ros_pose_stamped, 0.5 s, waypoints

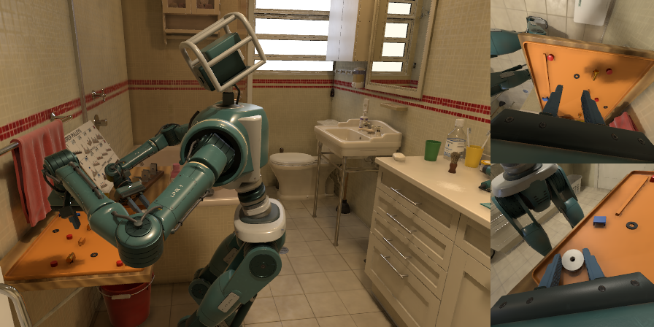R 359 -92 21, -70 42 -57, 52 86 0, 40. L 400 264 147, 2 -36 -93, 100 7 0, 36. Base. Camera -60 1086 590, 3 -95 -30, -100 -3 2
right_pose: {position: {x: 0.3587, y: -0.0916, z: 0.0205}, orientation: {x: -0.239, y: -0.854, z: -0.123, w: 0.445}}
right_gripper: {position: 0.0395}
left_pose: {position: {x: 0.3995, y: 0.2636, z: 0.1466}, orientation: {x: 0.670, y: 0.719, z: -0.127, w: 0.135}}
left_gripper: {position: 0.0360}
base: {forward: 0.0000, left: 0.0000, turn_left: 0.000}

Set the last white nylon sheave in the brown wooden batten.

right_pose: {position: {x: 0.3654, y: -0.0986, z: 0.0461}, orientation: {x: -0.243, y: -0.855, z: -0.124, w: 0.441}}
right_gripper: {position: 0.0343}
left_pose: {position: {x: 0.3997, y: 0.2637, z: 0.1467}, orientation: {x: 0.670, y: 0.719, z: -0.127, w: 0.135}}
